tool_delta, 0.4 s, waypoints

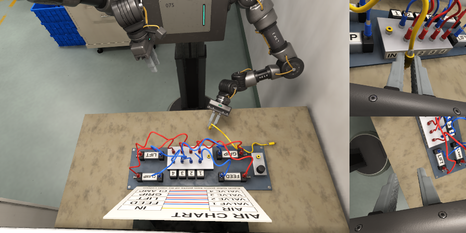R -134 554 535, 20 97 -12, -16 -9 -98, 30. L 83 924 462, -45 44 -77, -89 -14 44, 12. Base. Camera 1048, -9 87 49, 99 11 0

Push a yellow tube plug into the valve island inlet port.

R499500499 L542470574529511504488 B500500501
